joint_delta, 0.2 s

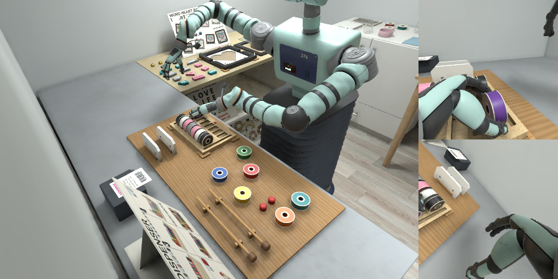R joints 75 107 -60 119 100 -63 58, 492 -383 182, 0 0 -100, 100 0 0, 68, tips 13 -1 105, 20 80 105, 6 79 105. L joints 80 14 -79 91 25 -64 148, 490 -219 51, 9 -74 -67, -99 0 -14, 56, tips 12 -5 105, 20 -74 105, 5 -74 105. Torso joints 193. Base. Camera 1026 655 704, -44 -65 -62, -80 59 -6

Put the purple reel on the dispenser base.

R500500500500500500500499t500500500i500500500m500501500 L500500500500500500500505t500502500i500497500m500497500 B500500500
